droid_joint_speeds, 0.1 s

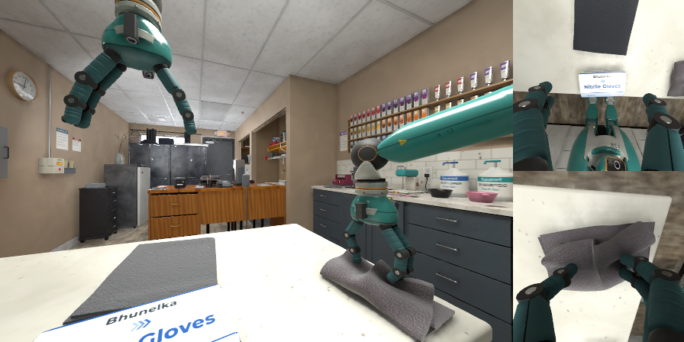R joints 84 82 -85 96 -82 75 25, 453 -391 908, -4 -1 -100, -99 -10 4, 60, tips 0 -39 145, 12 38 146, -12 38 146. L joints 118 39 -72 67 -72 106 -33, 504 53 1184, 0 0 -100, 0 -100 0, 126, tips 0 75 145, 12 -74 147, -12 -74 147. Torso joints 478. Head -20 0. Camera 193 -30 1105, 94 -33 0, -33 -94 0

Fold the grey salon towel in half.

[-0.03, -0.02, -0.01, -0.01, -0.02, -0.04, 0.00, 0.52, 0.000, 0.000, 0.000, 0.000, 0.000, 0.000, 0.000, 0.000, 0.000, 0.00, 0.00, 0.00, 0.00, 0.00, 0.00, 0.00, 0.00, 0.000, 0.000, 0.000, 0.000, 0.000, 0.000, 0.000, 0.000, 0.000, 0.000, 0.00, 0.00]
